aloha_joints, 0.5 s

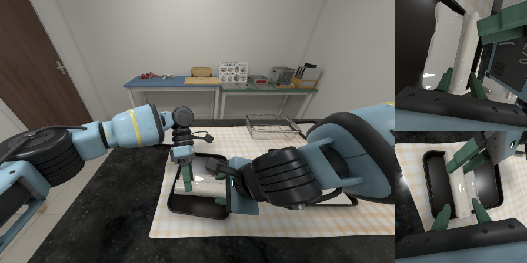R joints 149 34 -117 136 -111 53 22, 422 -63 57, 41 32 -85, 91 -8 41, 50. L joints 118 14 -94 72 130 -99 -31, 449 26 35, -65 -15 -75, -76 8 64, 38. Torso joints 384. Base. Head 0 35. Camera 210 0 404, 82 0 -57, 0 -100 0
[2.062, 0.241, -1.633, 1.264, 2.272, -1.735, -0.538, 0.34, 2.604, 0.587, -2.040, 2.375, -1.930, 0.919, 0.375, 0.46, 0.384, 0.000, 0.000, 0.000, 0.002, 0.612]

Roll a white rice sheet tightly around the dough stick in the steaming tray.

[2.060, 0.240, -1.634, 1.262, 2.272, -1.734, -0.539, 0.33, 2.538, 0.540, -2.065, 2.435, -2.244, 1.032, 0.562, 0.46, 0.385, 0.000, 0.000, 0.000, 0.002, 0.612]
